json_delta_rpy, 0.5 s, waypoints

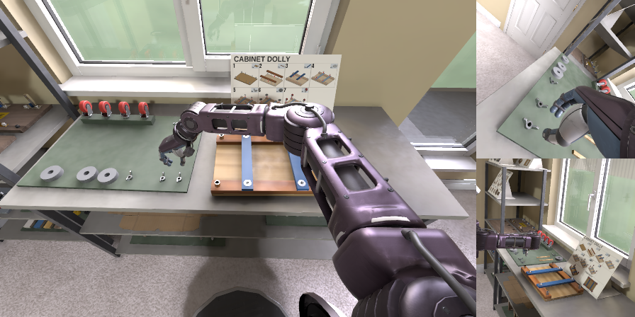R 556 71 83, 0 0 -100, 38 93 0, 28, tips 12 19 104, 19 59 105, 5 59 106, -8 34 55, -18 33 50. Base. Head -15 49. Camera 127 -22 553, 63 -17 -75, -26 -97 0

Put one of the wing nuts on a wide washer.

{"arm": {"position": {"x": -15.5, "y": 4.2, "z": -48.4}, "rotation": {"roll": 0.1, "pitch": 0.2, "yaw": 5.0}, "thumb": {"thumb_x": -0.1, "thumb_y": -0.6, "thumb_z": 0.2}, "index": {"index_x": 0.7, "index_y": 0.9, "index_z": 0.0}, "middle": {"middle_x": 0.0, "middle_y": -0.1, "middle_z": 0.0}, "ring": {"ring_x": 0.0, "ring_y": 0.0, "ring_z": 0.1}, "little": {"little_x": 0.2, "little_y": 0.0, "little_z": 0.1}}, "base": {"forward": 0.0, "left": 0.1, "turn_left": 0.0}, "head": {"pan": 0.1, "tilt": 0.0}}
